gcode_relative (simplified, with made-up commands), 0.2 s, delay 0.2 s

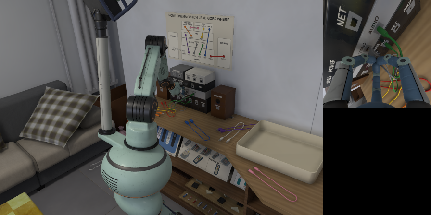R 596 299 127, 74 3 -67, -67 -1 -74, 2, tips 0 -12 138, 7 3 136, -7 2 136. Base. Camera -716 -866 923, 61 65 -45, 70 -71 -7

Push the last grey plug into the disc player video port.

G91 G1 X2.6 Y-1.1 Z0.7 A0.0 B0.0 C0.0 S0.0
M100 (thumb) 0.0 -0.4 2.7
